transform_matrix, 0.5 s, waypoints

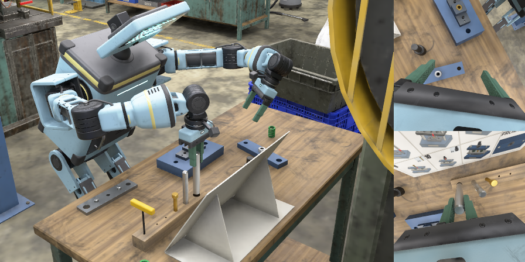R 588 -188 169, 0 0 -100, -5 -100 0, 22. L 546 237 160, -34 -37 -87, -74 67 0, 110. Base. Camera 1330 -1248 940, -51 73 -46, 82 57 -1
right matrix: 0.998 -0.055 0.000 0.588 -0.055 -0.998 0.001 -0.188 0.000 -0.001 -1.000 0.169; gripper: 0.022
left matrix: -0.583 -0.738 -0.339 0.546 -0.639 0.675 -0.370 0.237 0.502 0.001 -0.865 0.160; gripper: 0.110
base: 0.000 0.000 0.000

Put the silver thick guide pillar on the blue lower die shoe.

right matrix: 0.999 -0.055 0.002 0.564 -0.055 -0.999 0.001 -0.147 0.002 -0.001 -1.000 0.207; gripper: 0.000
left matrix: -0.584 -0.738 -0.339 0.546 -0.639 0.675 -0.370 0.237 0.502 0.001 -0.865 0.160
